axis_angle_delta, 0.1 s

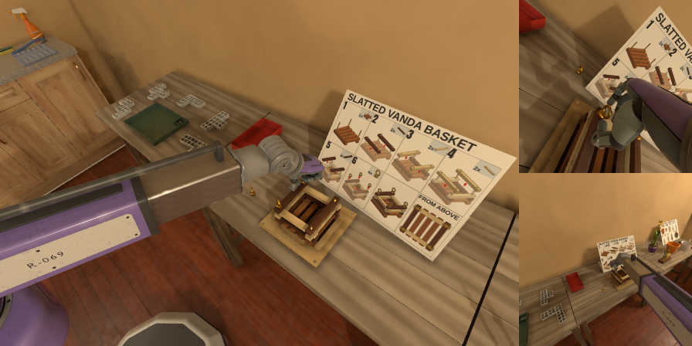R 718 -290 878, -2 0 -100, 97 -26 -1, 16, tips 17 23 104, 17 72 105, 6 37 87, -8 31 78, -18 32 71. Base. Camera 262 -527 1485, 51 45 -73, 54 -83 -14

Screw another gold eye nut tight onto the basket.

position: 0.2 0.0 0.0; rotation: 0.01 -0.02 1.00 28.5; gripper: 0.9; thumb: 0.0 0.5 0.0; index: 0.0 -0.5 0.0; middle: 0.0 0.0 0.0; ring: 0.0 0.0 0.0; little: 0.0 0.0 0.0
base: 0.0 0.0 0.0
